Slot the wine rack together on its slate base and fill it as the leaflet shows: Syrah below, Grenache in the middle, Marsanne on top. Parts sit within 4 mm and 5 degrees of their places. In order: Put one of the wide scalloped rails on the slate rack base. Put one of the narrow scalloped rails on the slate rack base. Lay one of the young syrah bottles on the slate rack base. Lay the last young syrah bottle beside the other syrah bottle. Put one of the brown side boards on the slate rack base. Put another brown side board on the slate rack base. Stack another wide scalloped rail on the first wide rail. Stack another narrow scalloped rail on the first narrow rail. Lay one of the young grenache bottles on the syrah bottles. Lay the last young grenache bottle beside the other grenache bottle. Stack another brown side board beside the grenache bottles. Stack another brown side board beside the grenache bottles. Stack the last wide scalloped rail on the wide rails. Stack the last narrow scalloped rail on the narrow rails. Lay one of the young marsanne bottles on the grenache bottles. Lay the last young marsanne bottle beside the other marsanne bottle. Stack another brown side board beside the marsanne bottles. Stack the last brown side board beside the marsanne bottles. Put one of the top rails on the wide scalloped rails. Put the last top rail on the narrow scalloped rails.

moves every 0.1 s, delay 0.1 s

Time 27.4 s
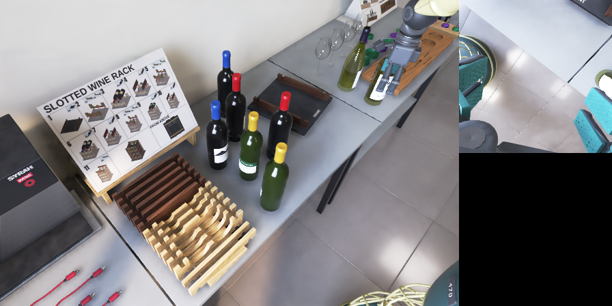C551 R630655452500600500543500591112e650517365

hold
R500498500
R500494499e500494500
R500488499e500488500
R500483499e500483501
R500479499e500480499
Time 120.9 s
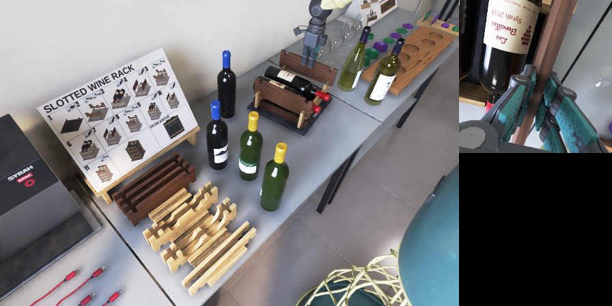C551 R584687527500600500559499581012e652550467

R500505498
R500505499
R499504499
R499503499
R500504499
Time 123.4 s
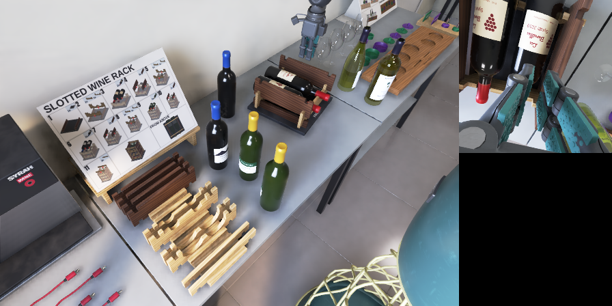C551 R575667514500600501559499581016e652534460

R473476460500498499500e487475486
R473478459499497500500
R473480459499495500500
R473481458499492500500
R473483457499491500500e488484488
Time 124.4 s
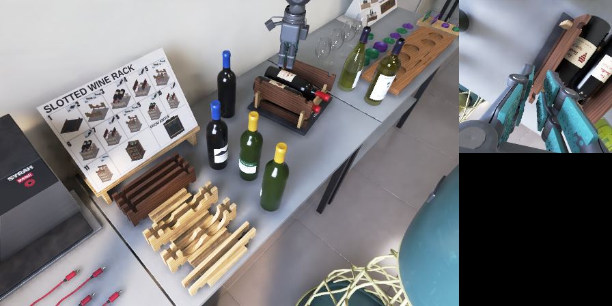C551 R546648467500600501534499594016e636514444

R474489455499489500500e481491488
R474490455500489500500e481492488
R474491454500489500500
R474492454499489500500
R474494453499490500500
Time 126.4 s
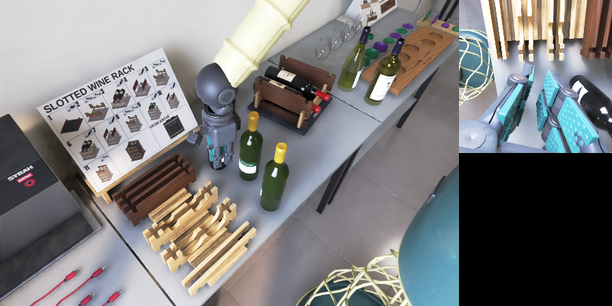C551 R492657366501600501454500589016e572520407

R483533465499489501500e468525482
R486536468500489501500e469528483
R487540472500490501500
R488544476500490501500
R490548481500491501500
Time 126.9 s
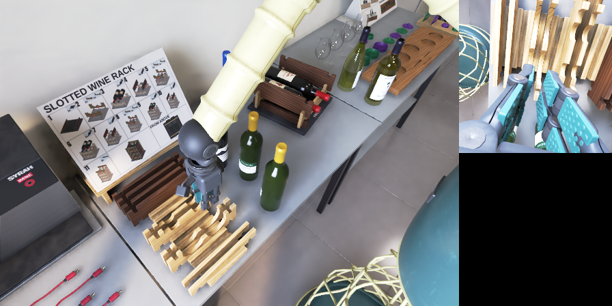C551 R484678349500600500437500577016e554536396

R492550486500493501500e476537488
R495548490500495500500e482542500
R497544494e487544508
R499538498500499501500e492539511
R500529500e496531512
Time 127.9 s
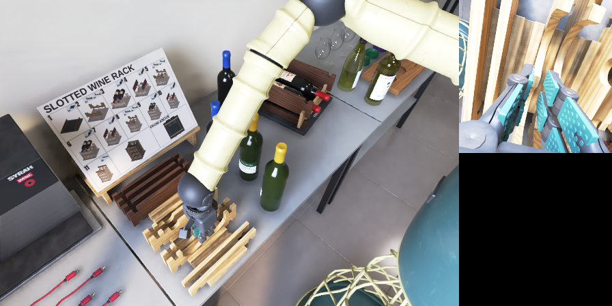C551 R481707344500600500430500572016e544563398

hold
hold
R501500501
hold
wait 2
R500505499
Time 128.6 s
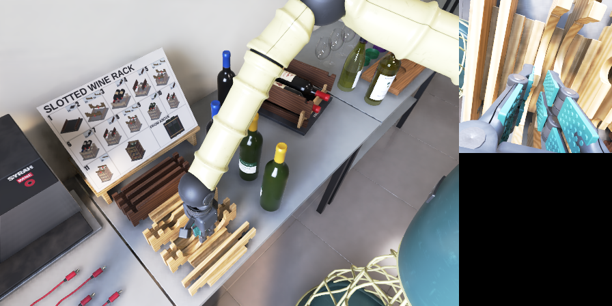C551 R481707344500600500430500572016e545563398

R500512499
R500518499
R500520500e498522506
R500517500e501522511
R501512501e501518509
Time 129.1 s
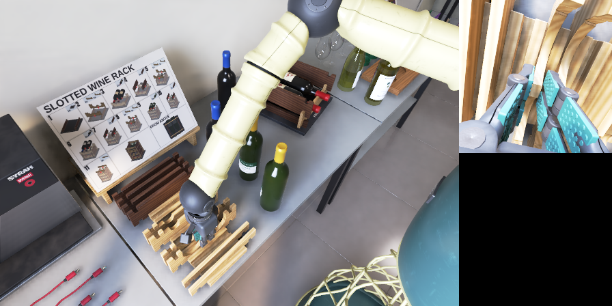C551 R481716344500600500431500572016e543572400

R500505500
R500501499
hold
R500500500500500500484
hold
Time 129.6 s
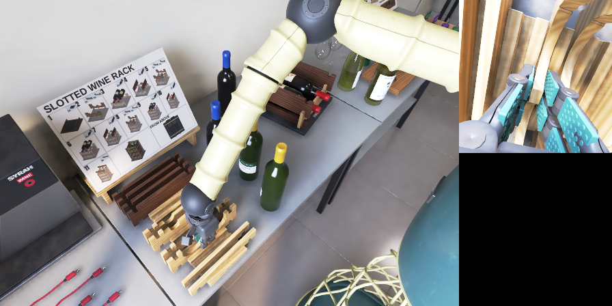C551 R481718344500600500430500572016e543574401

hold
hold
hold
hold
R500489500
R500477500
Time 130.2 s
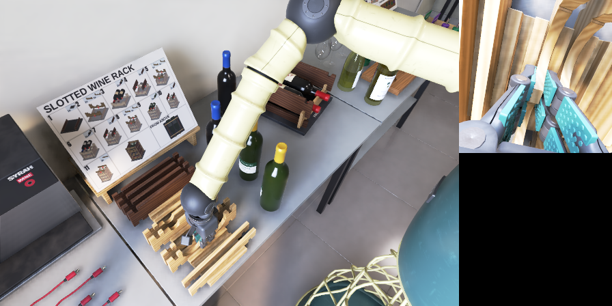C551 R481717344500600500430500572012e544573401

R500465500e508476506
R501457500e511473509
R503451502e515467511
R506448503e517464511
R509447507e521463514
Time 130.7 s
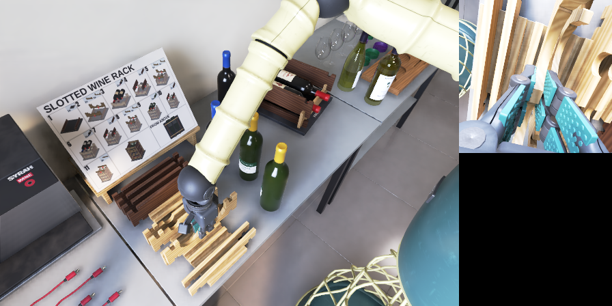C551 R482695345500600500431499572012e550556405

R511447511e524464516
R514450515e527466518
R516452519e530468520
R518454522e533470522
R519456526e535473524
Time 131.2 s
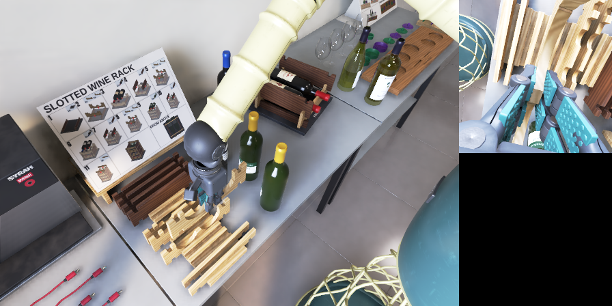C551 R489667352499600500430499572012e566536415

R520460530500499499500
R521464534500498499500
R522468538e541484528
R522472542500499499500e543489529
R521476545e542492528
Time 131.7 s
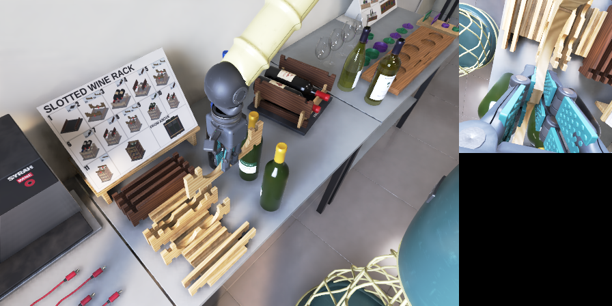C551 R501647371499600500429499570012e588526430

R520479546500498499500e542494526
R519483548e541497525
R519486549500499500500e540500524
R518489551500499500500e538502522
R517492552500498499500e536505520
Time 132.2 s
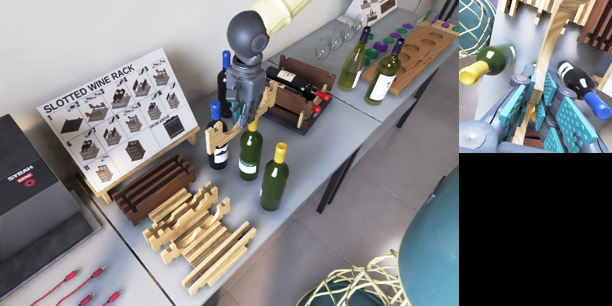C551 R511637397499600499427500568012e611525444

R516495551e534508519
R516497551501499500500e532509518
R515498552501499500500e530509516
R515500552501499500500e528510514
R515503551501498500500e526512514
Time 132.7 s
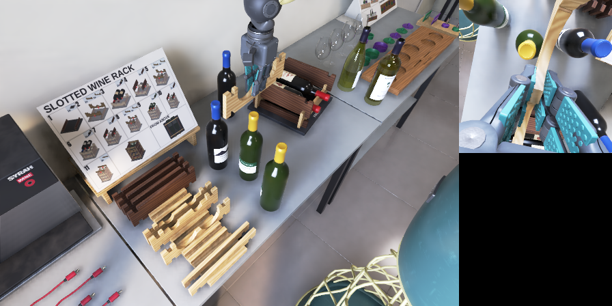C551 R520635426500600499425500566012e629530454

R514504551e524513513
R514506551500499499500e521514512
R514508551500499499500e519515511
R513508550501498500500e518514510
R513509550e516514509
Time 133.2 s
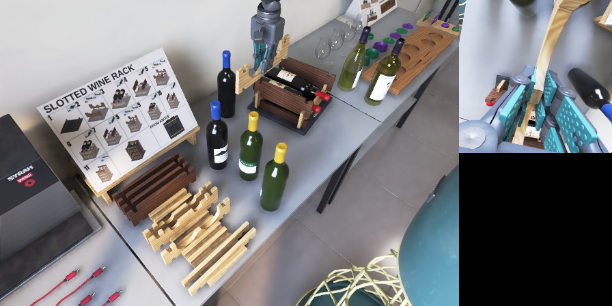C551 R528638455500600499423501564012e641538460

R514511550501499500500e514515508
R514513549501499500500e512516508
R514514548501498500500e511516508
R514515548e509516507
R514519548500499500500e507518507
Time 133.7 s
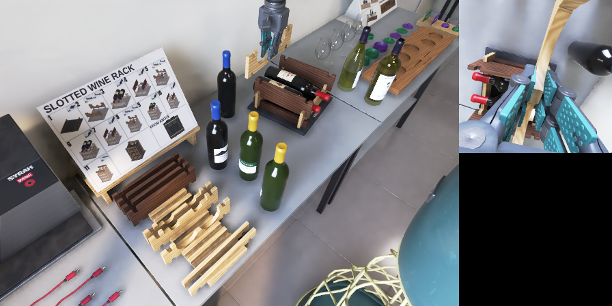C551 R536645483500600500421500562012e647547465

R514521547501499500500e505519507
R514523545501498500500
R514525544
R514529541
R513534537501499501500e499526507
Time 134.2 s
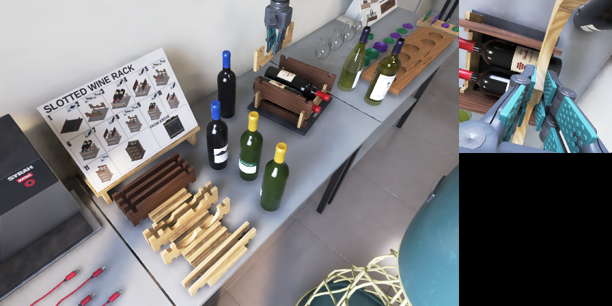C551 R544658509500600499420501560012e648559469

R511537529e497527507
R508537520e495523505
R503532510e493517503
R499525502501500500500e493513502
R498513498
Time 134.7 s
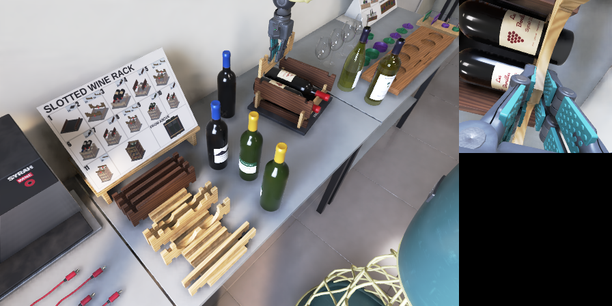C551 R549677522500600499419500559012e646569471

hold
hold
hold
hold
hold
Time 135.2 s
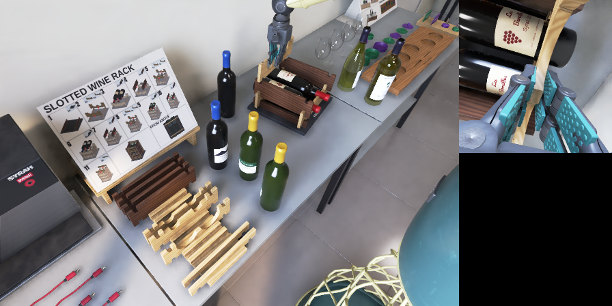C551 R548680521500600500419500559012e645571471

R499499499
R499498498
hold
R499499499
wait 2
R500500499
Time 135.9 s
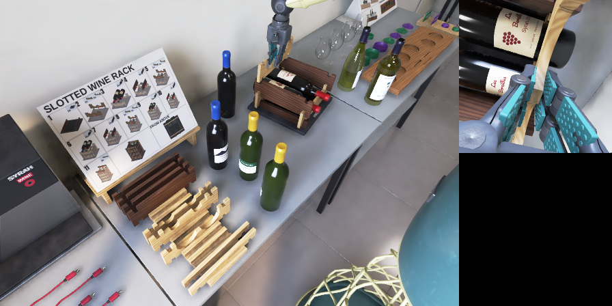C551 R548680521500600500419500559012e645571471

R500502500
R500504500
R499505500
R499505500
R500504499
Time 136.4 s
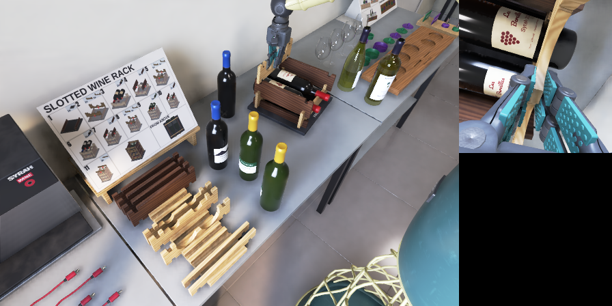C551 R548683521500600500419500559012e644572471

R500504499
R500504499
R500504499
R500505499
R500505500
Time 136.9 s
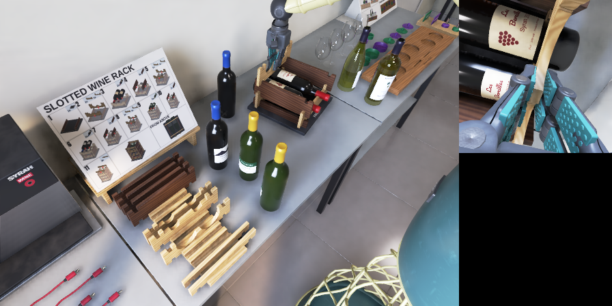C551 R548686521500600500419500559012e643573471

R500505500
R499505499
R499505499
R500504499
R500504499
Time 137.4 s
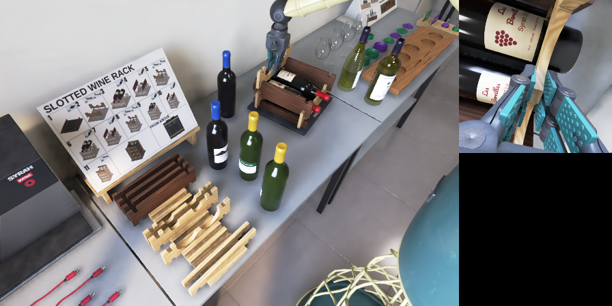C551 R548689521500600500419500559012e642575472

R500503499
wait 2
R500501499500500500500
R500501500500500500515
R500501500500500500510
hold
